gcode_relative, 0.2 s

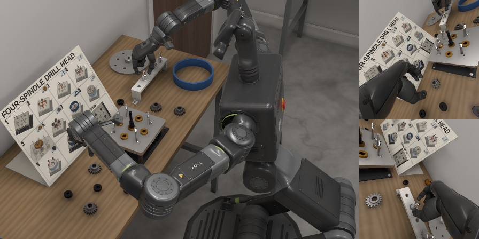R 474 -212 100, 0 0 -100, 91 42 0, 14, tips 15 27 124, 15 67 126, 6 44 74, -10 40 66, -22 39 60. L 518 259 142, 0 0 -100, -57 82 0, 34, tips 15 -22 124, 24 -71 125, 6 -71 125, -10 -40 66, -21 -39 60. Camera -45 1357 1391, 17 -71 -68, -97 -23 0

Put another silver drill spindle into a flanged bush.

T1 G91 G1 X0.9 Y-1.3 Z-0.3 A0.0 B0.0 C0.0 S13.9
T2 G91 G1 X0.0 Y0.0 Z0.0 A0.0 B0.0 C0.0 S34.3
